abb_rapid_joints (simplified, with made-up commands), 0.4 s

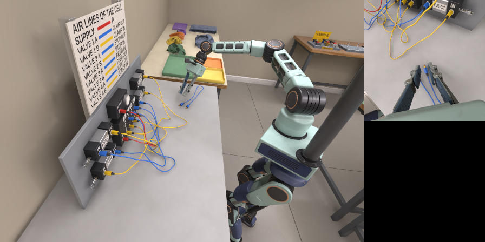R joints 51 77 78 80 -45 65 -66, 622 21 94, 6 53 -84, 99 -11 0, 25. Torso joints 389. Base. Camera 3 850 692, 46 -63 -62, -76 -64 8
MoveAbsJ [50.8,77.1,78.0,79.8,-45.3,64.9,-66.1], v10, fine, tool0;
g_MoveTo 24.8;
Set_torso [389.5];
Set_base [0.0,0.0,0.0];

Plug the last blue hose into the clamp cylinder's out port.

MoveAbsJ [50.4,79.6,76.3,79.3,-46.7,64.3,-68.5], v100, fine, tool0;
